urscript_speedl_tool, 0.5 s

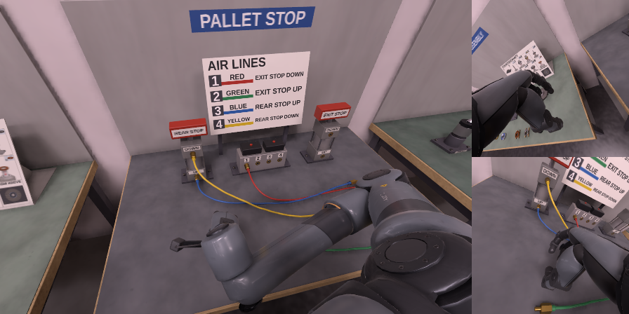R -56 545 271, -19 98 2, 14 1 99, 16, tips 17 24 108, 26 69 109, 6 44 75, -13 40 67. L -512 330 85, 0 100 0, 47 0 -88, 38, tips 17 -9 123, 27 -84 125, 6 -44 75, -13 -40 67. Base. Head -28 42. Camera 619, 0 67 74, 100 0 0

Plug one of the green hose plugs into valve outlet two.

speedl(in_tool([-0.083, -0.086, 0.057, 0.02, -0.01, -0.19]), a=5) # right
rq_move(213) # right
set_thumb([0.000, 0.000, 0.000]) # right
set_index([0.000, 0.000, 0.000]) # right
set_middle([0.000, 0.000, 0.000]) # right
set_ring([0.000, 0.000, 0.000]) # right
speedl(in_tool([0.000, 0.000, 0.000, 0.00, 0.00, 0.00]), a=5) # left
rq_move(153) # left
set_thumb([0.000, 0.000, 0.000]) # left
set_index([0.000, 0.000, 0.000]) # left
set_middle([0.000, 0.000, 0.000]) # left
set_ring([0.000, 0.000, 0.000]) # left
set_base([0.000, 0.000, 0.000])
set_head([0.00, 0.00])
